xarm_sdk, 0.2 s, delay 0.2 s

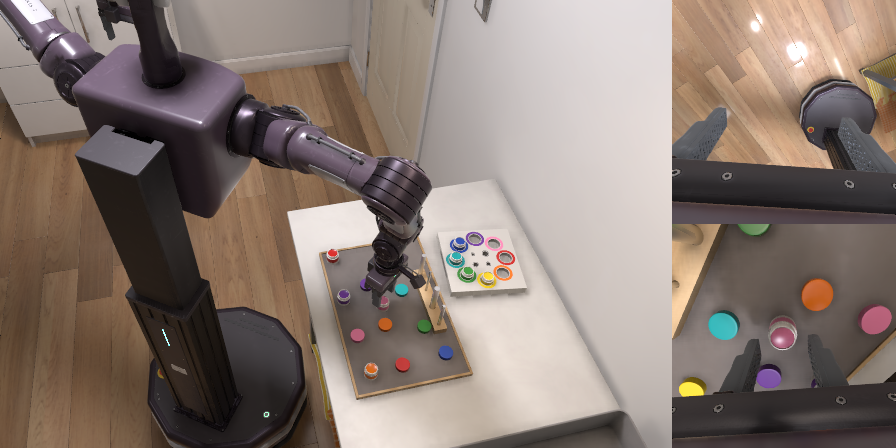R 104 -464 65, 0 0 -100, -96 28 0, 46. L 436 422 342, 0 0 -100, 0 -100 0, 110. Base. Camera -688 -643 1302, 59 23 -77, 38 -92 2
right.set_servo_cartesian([103.5, -463.9, 65.0, 179.8, 0.1, -106.1])
right.set_gripper_position(354)
left.set_servo_cartesian([436.0, 422.2, 342.2, 180.0, 0.1, 0.0])
left.set_gripper_position(850)
base.move(0.0, 0.0, 0.0)

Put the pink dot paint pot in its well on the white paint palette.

right.set_servo_cartesian([104.5, -466.1, 37.3, 179.8, 0.0, -106.1])
right.set_gripper_position(168)
left.set_servo_cartesian([436.7, 421.3, 342.2, 179.9, 0.0, 0.0])
base.move(-0.1, 0.1, 0.0)
